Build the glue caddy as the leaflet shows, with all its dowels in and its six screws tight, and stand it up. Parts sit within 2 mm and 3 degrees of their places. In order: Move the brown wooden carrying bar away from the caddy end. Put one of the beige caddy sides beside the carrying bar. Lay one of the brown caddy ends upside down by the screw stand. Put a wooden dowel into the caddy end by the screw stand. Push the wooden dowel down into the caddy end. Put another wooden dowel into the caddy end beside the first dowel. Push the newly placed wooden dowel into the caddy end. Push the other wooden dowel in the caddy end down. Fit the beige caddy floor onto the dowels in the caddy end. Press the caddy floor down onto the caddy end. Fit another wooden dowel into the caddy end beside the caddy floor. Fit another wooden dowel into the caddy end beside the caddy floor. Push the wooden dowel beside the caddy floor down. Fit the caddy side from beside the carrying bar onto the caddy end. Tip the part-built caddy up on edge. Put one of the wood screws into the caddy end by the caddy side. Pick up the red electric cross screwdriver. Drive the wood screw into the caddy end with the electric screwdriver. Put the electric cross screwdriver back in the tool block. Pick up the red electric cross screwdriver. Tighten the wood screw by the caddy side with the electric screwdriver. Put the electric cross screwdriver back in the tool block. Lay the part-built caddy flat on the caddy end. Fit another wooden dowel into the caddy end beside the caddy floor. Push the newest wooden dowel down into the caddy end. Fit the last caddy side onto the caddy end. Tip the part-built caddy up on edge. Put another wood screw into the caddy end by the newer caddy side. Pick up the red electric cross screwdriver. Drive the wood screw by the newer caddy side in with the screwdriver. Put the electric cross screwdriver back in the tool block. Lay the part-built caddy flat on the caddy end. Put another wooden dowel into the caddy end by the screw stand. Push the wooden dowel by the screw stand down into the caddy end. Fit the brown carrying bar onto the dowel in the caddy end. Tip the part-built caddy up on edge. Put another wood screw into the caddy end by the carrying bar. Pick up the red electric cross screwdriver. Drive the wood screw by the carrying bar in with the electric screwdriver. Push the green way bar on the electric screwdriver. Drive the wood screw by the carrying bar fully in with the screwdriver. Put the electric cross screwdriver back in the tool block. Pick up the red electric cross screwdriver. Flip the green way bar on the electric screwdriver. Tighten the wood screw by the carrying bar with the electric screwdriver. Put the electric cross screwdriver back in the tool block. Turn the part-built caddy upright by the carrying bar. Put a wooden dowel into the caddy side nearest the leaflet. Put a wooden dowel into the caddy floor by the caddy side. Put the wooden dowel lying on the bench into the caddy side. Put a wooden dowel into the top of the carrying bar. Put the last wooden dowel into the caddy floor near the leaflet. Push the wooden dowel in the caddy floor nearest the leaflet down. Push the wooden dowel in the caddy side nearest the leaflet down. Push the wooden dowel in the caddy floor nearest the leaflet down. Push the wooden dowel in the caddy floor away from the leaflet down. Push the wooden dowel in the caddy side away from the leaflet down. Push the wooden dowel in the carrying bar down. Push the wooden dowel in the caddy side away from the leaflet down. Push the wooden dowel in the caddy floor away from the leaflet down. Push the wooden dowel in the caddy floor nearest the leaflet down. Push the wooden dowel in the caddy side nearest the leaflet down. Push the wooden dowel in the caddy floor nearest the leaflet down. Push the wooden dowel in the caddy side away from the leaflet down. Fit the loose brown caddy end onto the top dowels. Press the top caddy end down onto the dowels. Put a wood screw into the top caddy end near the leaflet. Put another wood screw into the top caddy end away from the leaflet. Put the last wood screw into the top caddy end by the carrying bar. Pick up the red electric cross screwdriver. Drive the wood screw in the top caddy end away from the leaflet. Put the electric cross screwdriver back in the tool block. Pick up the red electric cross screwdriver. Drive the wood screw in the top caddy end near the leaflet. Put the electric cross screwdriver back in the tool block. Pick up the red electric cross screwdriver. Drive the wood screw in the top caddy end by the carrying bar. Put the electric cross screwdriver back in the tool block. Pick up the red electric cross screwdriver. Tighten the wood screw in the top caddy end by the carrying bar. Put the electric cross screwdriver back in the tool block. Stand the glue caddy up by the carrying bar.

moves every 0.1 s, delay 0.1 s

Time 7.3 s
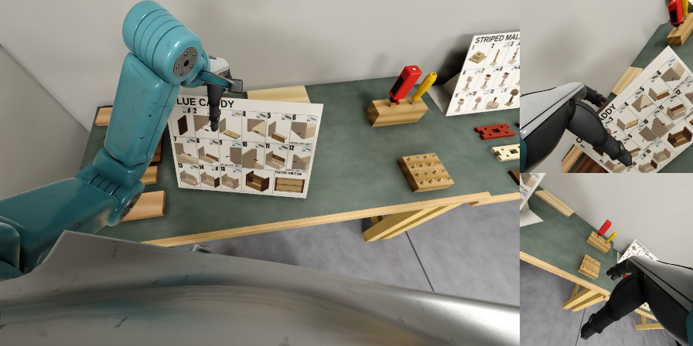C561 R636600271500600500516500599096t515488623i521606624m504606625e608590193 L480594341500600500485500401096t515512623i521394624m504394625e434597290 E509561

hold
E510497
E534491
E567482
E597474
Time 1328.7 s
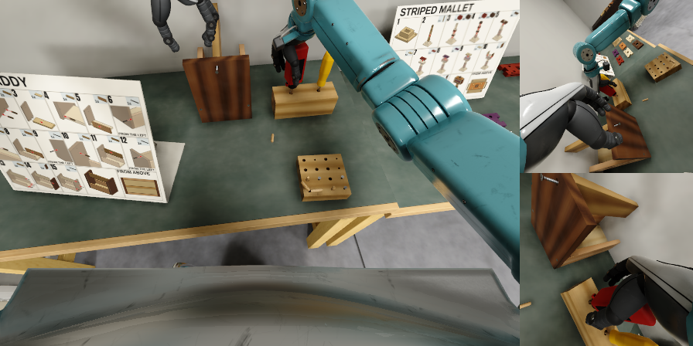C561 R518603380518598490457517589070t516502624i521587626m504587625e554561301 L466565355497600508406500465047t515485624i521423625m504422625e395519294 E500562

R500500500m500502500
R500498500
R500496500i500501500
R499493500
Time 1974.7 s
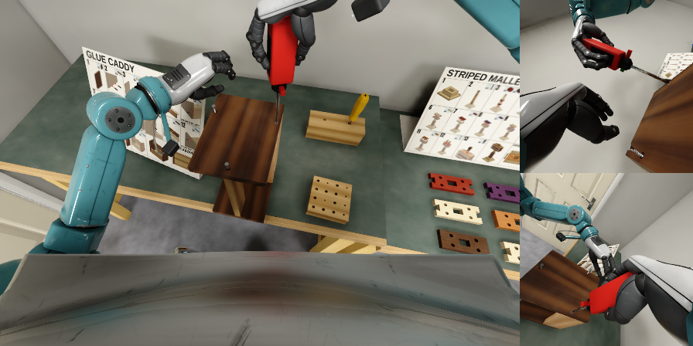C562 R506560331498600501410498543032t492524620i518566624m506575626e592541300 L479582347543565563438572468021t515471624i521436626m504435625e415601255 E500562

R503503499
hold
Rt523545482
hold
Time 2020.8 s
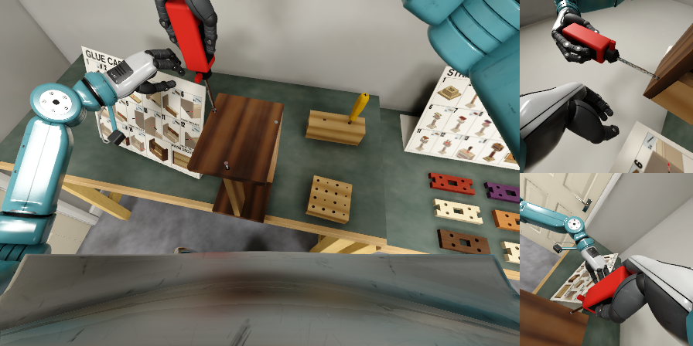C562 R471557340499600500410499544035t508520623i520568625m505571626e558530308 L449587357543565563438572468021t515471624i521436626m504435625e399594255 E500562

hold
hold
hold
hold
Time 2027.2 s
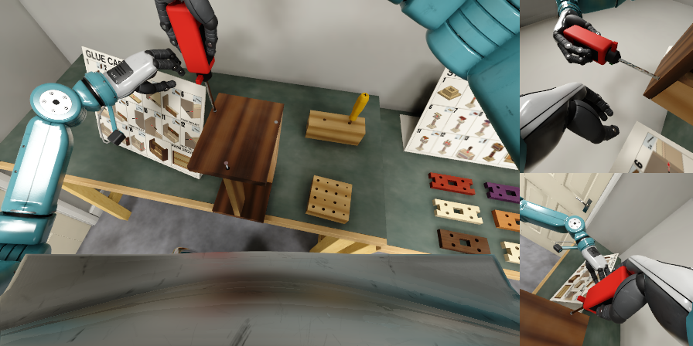C562 R470558340498600500410499544034t505521623i520568625m505572626e558531308 L449587357543565563438572468021t515471624i521436626m504435625e399594255 E500562

R502514502
R502515502
hold
hold
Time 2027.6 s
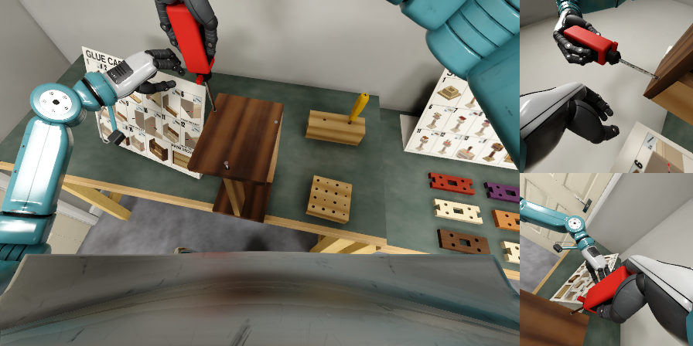C562 R470558340498600500410498544034t505521623i520568625m505572626e558531309 L449587357543565563438572468021t515471624i521436626m504435625e399594255 E500562

hold
hold
hold
hold
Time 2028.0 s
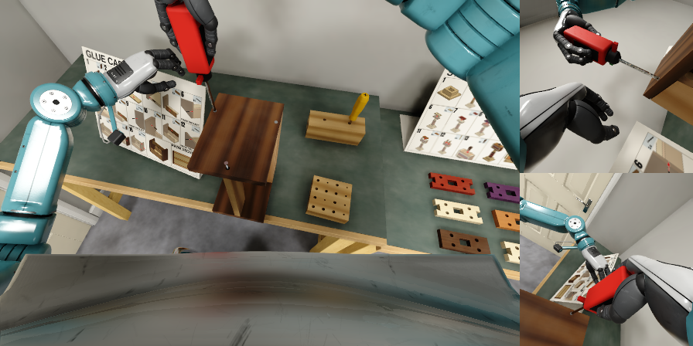C562 R470558340498600500410498544034t505521623i520568625m505573626e558531308 L449587357543565563438572468021t515471624i521436626m504435625e399594255 E500562

hold
hold
hold
hold
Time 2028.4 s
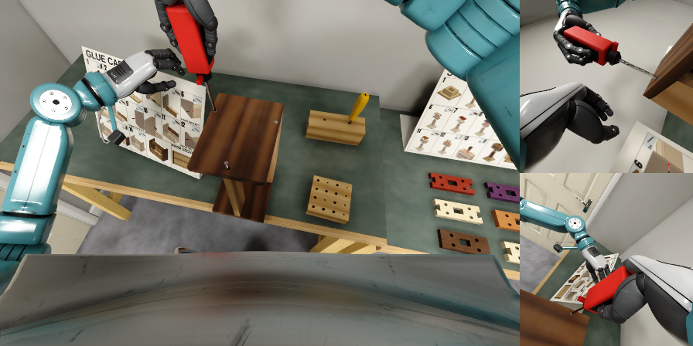C562 R470559340498600500410498544034t504521623i520568625m505573626e558531308 L449587357543565563438572468021t515471624i521436626m504435625e399594255 E500562

hold
hold
R503511502
R503509502
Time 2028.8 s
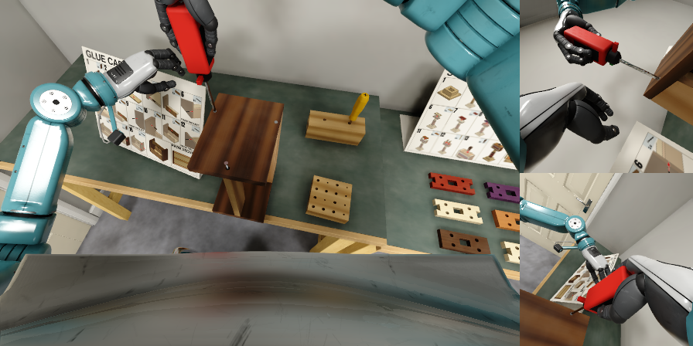C562 R470559340498600500410498544034t504521623i520568625m505573626e558531308 L449587357543565563438572468021t515471624i521436626m504435625e399594255 E500562

R503508502
R502506502e500497500
R502504501
R502503500
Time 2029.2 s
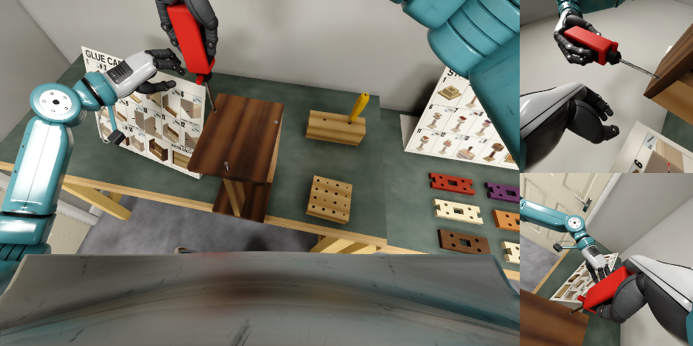C563 R475557341499600500410499544034t506521623i520569625m504573626e563529310 L454586358542565563438572468021t515471624i521436626m504435625e404593256 E500562

R501502500t513546481i500468486
hold
hold
hold
R501504499
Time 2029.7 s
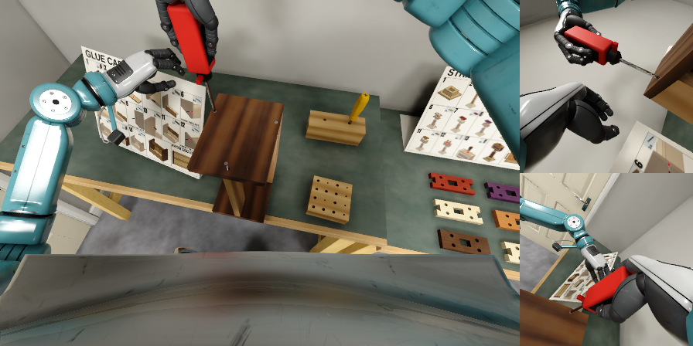C563 R475557341499600500410499545034t507521623i522568625m505573626e564529310 L454586358542565563438572468021t515471624i521436626m504435625e404593256 E500562

R501505499
R502507500
R502508500
R501509500
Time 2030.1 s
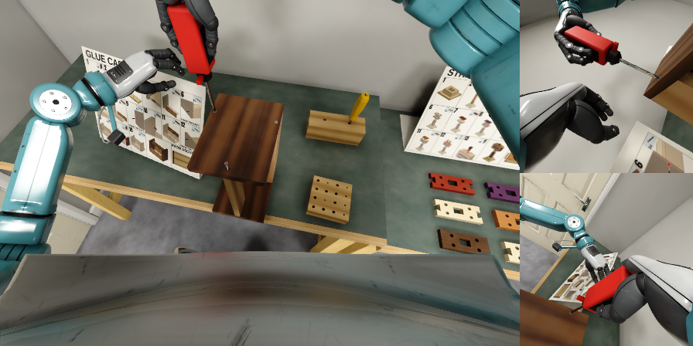C562 R471559340498600500411498545034t506521623i523568625m505573626e559530308 L449587357543565563438572468021t515471624i521436626m504435625e399594255 E500562

R501511501
R502512501
R503513501
hold
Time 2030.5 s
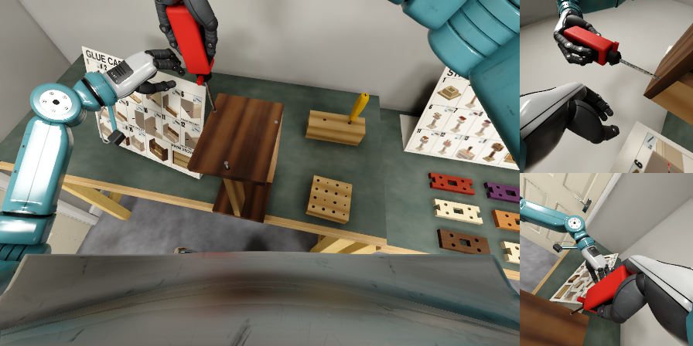C562 R470559340498600500410498544034t504522622i523568625m506573626e559531308 L449587357543565563438572468021t515471624i521436626m504435625e399594255 E500562

hold
hold
hold
hold
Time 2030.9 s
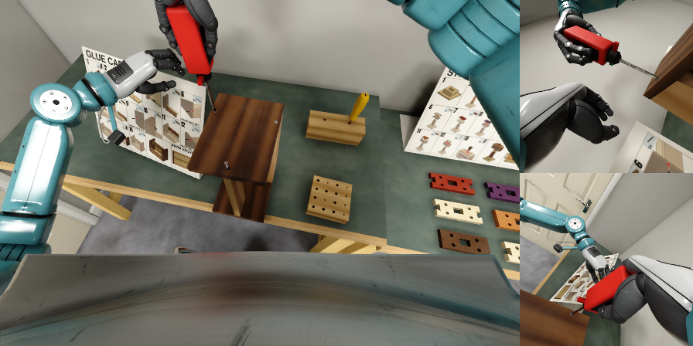C562 R470559340498600500410498544034t503522622i523568625m506574626e559531308 L449587357543565563438572468021t515471624i521436626m504435625e399594255 E500562

hold
hold
hold
R503513502
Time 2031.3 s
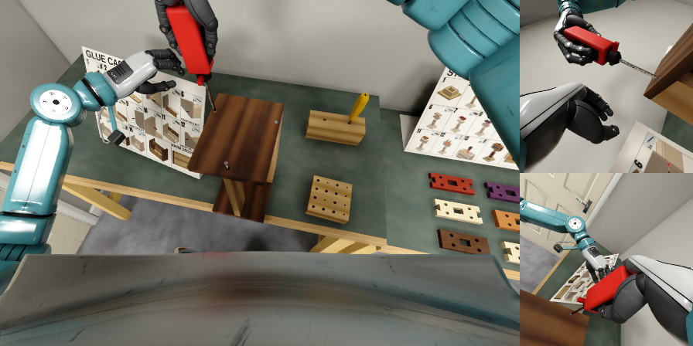C562 R470559340498600500410498544034t503522622i523568625m506574626e559531308 L449587357543565563438572468021t515471624i521436626m504435625e399594255 E500562

R503514502
hold
R503515502
hold
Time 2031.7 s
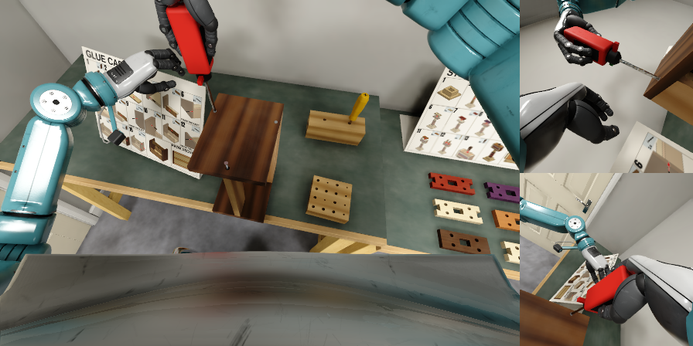C562 R470559340497600500410498544034t503522622i523568625m506574626e559531308 L449587357543565563438572468021t515471624i521436626m504435625e399594255 E500562

hold
hold
hold
hold
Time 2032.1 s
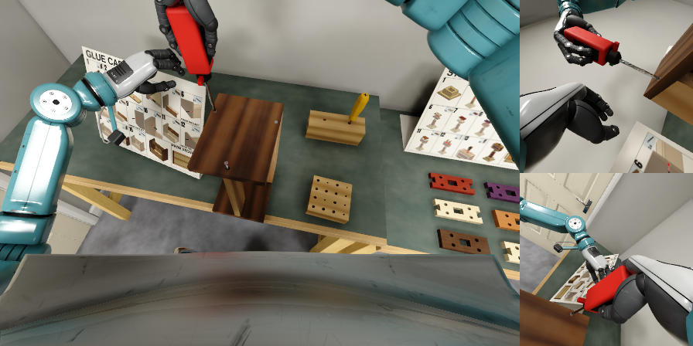C562 R470559340497600500410498544033t503522622i523567625m506574626e559531308 L449587357543565563438572468021t515471624i521436626m504435625e399594255 E500562

hold
hold
hold
hold
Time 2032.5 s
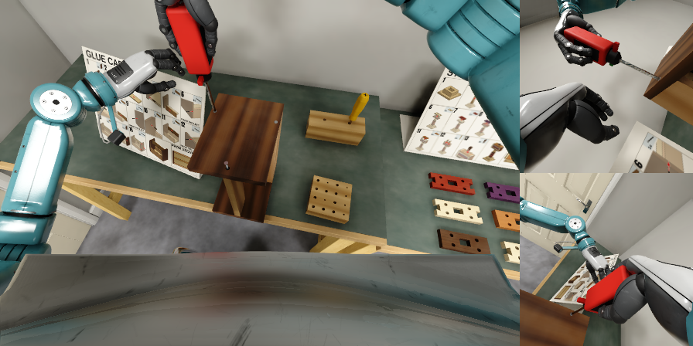C562 R470559340497600500410498543033t502522622i523567625m506574626e559531308 L449587357543565563438572468021t515471624i521436626m504435625e399594255 E500562

hold
R504515502
R504516502
hold
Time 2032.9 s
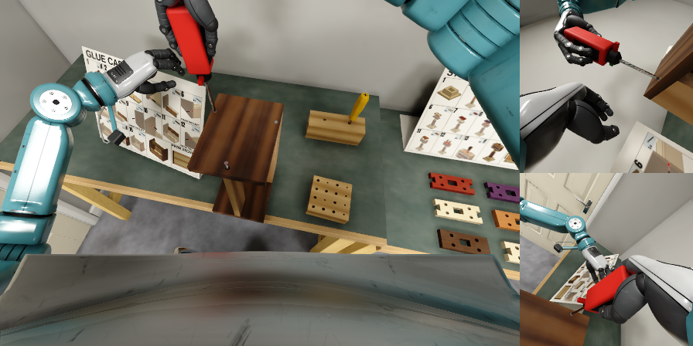C562 R470559340497600500410498543033t502522622i523567625m506574627e559531308 L449587357543565563438572468021t515471624i521436626m504435625e399594255 E500562

R504516502
hold
hold
hold
